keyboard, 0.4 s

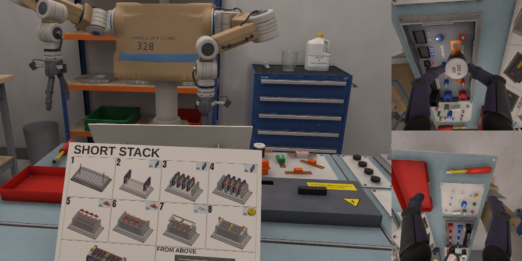R -486 311 1242, 0 100 0, 9 0 100, 126, tips 0 -74 146, 0 74 147. L 37 421 1184, 0 100 0, -10 0 -100, 37, tips 0 27 145, 0 -27 146. Base. Camera 537, 0 32 95, 100 -1 0

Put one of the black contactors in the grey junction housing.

R> a2 L> a72 f21 s7 x14
